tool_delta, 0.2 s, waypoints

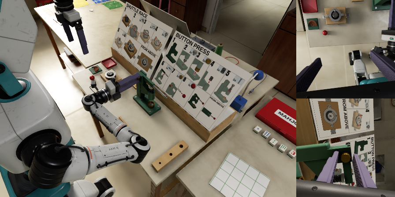R -57 641 697, 79 -1 62, 16 -96 -21, 38. L -325 490 761, 0 100 0, 67 0 -74, 128. Base. Camera 833, 0 75 66, 100 0 0

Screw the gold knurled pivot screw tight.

R500501500501500473500 L500500500 B499500500
